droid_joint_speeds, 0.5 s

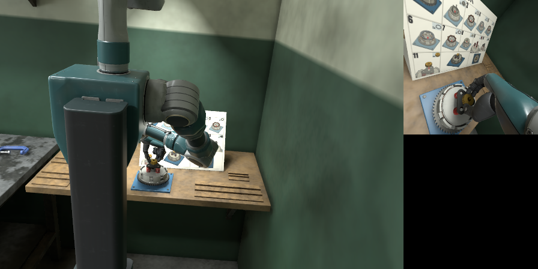R joints 42 16 -66 94 10 -115 110, 515 -46 112, 0 -1 -100, 56 -83 1, 23, tips 16 30 124, 24 68 125, 7 69 125, -10 43 56, -22 42 51. Torso joints 842. Base. Camera -720 -206 757, 92 -3 -38, 0 -100 9

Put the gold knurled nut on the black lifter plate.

[0.32, 0.09, -0.41, -0.02, 0.46, 0.06, 0.45, 0.91, -0.002, -0.002, 0.002, 0.000, 0.000, 0.000, 0.000, 0.000, 0.000, 0.000, 0.000, 0.000, 0.000, 0.000, 0.000, 0.001, 0.000, 0.000, 0.002]
